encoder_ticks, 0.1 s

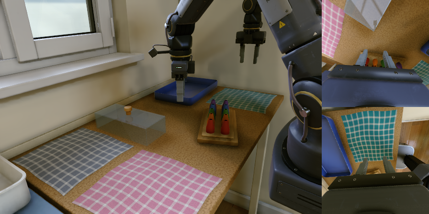R joints -23 22 -43 97 -5 61 68, 442 -330 191, 0 0 -100, -99 -14 0, 45. L joints -29 39 -16 93 -11 56 57, 485 90 139, 0 0 -100, 55 -83 0, 46. Torso joints 505. Base. Camera 24 669 397, 64 -67 -37, -73 -68 -4
1782,2298,1561,3151,1986,2738,2818,45,1714,2491,1869,3102,1919,2680,2698,46,505,0,0,2048

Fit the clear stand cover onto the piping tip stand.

1782,2298,1561,3151,1986,2738,2819,45,1732,2514,1844,3044,1943,2706,2752,46,505,0,0,2048
